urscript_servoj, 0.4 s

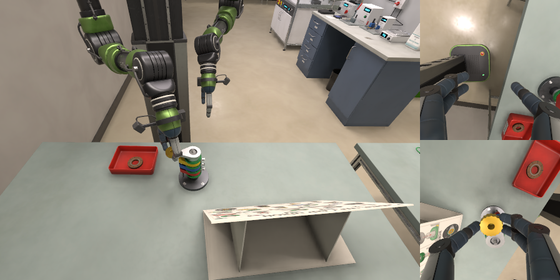R joints -27 5 101 -9 -66 -167, 513 -16 1043, 0 -1 -100, -97 -26 0, 32, tips 0 -24 145, 12 24 146, -12 25 147. L joints -32 -43 128 -21 -50 -146, 244 154 990, 0 -1 -100, 99 -11 0, 73, tips 0 46 146, 12 -44 146, -12 -45 147. Torso joints 842. Base. Camera 919 -17 1482, -68 19 -70, 24 97 4
servoj([-0.4783, 0.0812, 1.7548, -0.1618, -1.1522, -2.9119]) # right
rq_move(190) # right
set_thumb([0.000, -0.024, 0.145]) # right
set_index([0.012, 0.024, 0.146]) # right
set_middle([-0.012, 0.025, 0.147]) # right
servoj([-0.5540, -0.7470, 2.2268, -0.3621, -0.8646, -2.5506]) # left
rq_move(107) # left
set_thumb([0.000, 0.046, 0.146]) # left
set_index([0.012, -0.044, 0.146]) # left
set_middle([-0.012, -0.045, 0.147]) # left
set_torso([0.842])
set_base([0.000, 0.000, 0.0000])

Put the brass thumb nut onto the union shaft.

servoj([-0.6076, 0.1100, 1.7377, -0.1409, -1.1593, -2.9345]) # right
rq_move(220) # right
set_thumb([0.000, -0.012, 0.141]) # right
set_index([0.012, 0.016, 0.144]) # right
set_middle([-0.012, 0.015, 0.143]) # right
servoj([-0.5551, -0.7470, 2.2268, -0.3629, -0.8648, -2.5493]) # left
rq_move(106) # left
set_index([0.012, -0.045, 0.146]) # left
set_base([0.000, 0.000, 0.0002])
